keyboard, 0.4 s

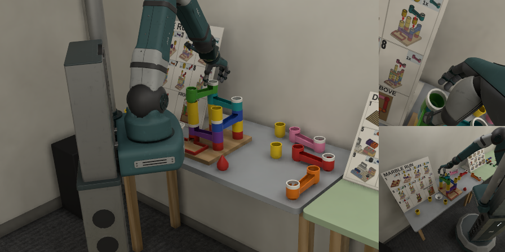R 56 624 1865, -23 93 28, 77 0 64, 60, tips 15 10 124, 21 84 126, 4 84 125. Base. Camera 855, -2 40 92, 100 6 0

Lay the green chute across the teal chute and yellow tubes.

> f2 x23 thumb 0 11 0 index 0 -12 0 middle 0 -12 0
